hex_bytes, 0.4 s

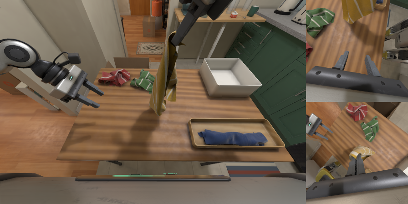R 66 123 295, -38 91 17, 58 10 81, 2. L -212 312 239, 53 85 0, 2 -1 -100, 50. Base. Head 0 54. Camera 1338, 0 81 58, 100 0 0

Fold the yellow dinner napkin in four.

84777E78D831840729FFF85980380B7FD88581F8BA800800800800800
